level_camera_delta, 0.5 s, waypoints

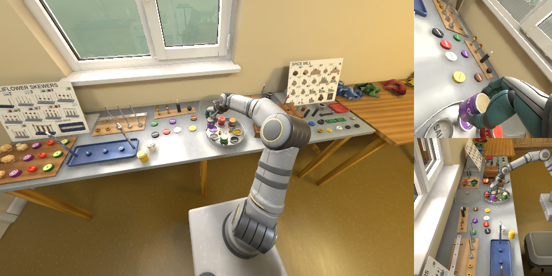R 23 533 595, 0 100 0, -57 0 82, 37, tips 13 14 104, 18 64 105, 3 62 105. Base. Camera 635, 0 75 66, 100 0 0

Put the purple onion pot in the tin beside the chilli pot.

R518517524500496500485t501522495i499486497m501492498 B500500500
